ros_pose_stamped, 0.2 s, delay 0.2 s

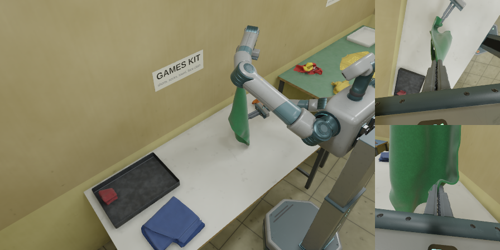R 684 15 186, 27 94 -22, 96 -27 3, 3. L 641 133 654, 2 10 -99, -86 -50 -7, 3. Base. Camera -313 1221 1625, 59 -40 -70, -61 -79 -6
right_pose: {position: {x: 0.6836, y: 0.0152, z: 0.1860}, orientation: {x: -0.617, y: -0.477, z: -0.506, w: 0.367}}
right_gripper: {position: 0.0033}
left_pose: {position: {x: 0.6415, y: 0.1331, z: 0.6545}, orientation: {x: -0.866, y: 0.498, z: 0.016, w: 0.051}}
left_gripper: {position: 0.0026}
base: {forward: 0.0000, left: 0.0000, turn_left: 0.000}

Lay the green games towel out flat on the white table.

right_pose: {position: {x: 0.6819, y: -0.0289, z: 0.2413}, orientation: {x: -0.639, y: -0.506, z: -0.476, w: 0.331}}
right_gripper: {position: 0.0035}
left_pose: {position: {x: 0.6468, y: 0.1498, z: 0.6427}, orientation: {x: -0.842, y: 0.536, z: -0.021, w: 0.056}}
left_gripper: {position: 0.0000}
